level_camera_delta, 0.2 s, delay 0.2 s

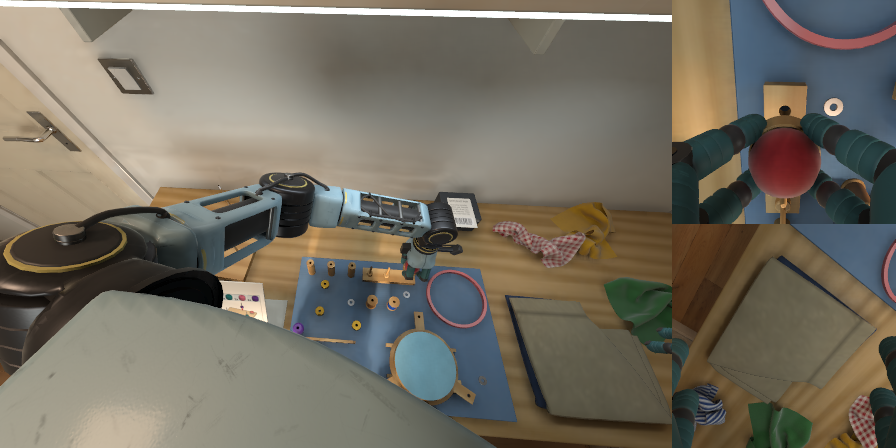R 540 429 5, 0 100 1, -52 -1 85, 112, tips 19 -66 131, 19 66 131, -19 66 131, -19 -66 131. L 206 654 278, 1 100 0, -7 0 -100, 19, tips 20 17 129, 19 -18 130, -19 -16 130, -19 17 131. Base. Head 29 57. Camera 751, 0 84 54, 100 0 0

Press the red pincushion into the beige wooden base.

R500500500500500500500i500500500r500500500 L477452512500500500485t499483493i500529485m500532481r500466480 B500500500 E500499
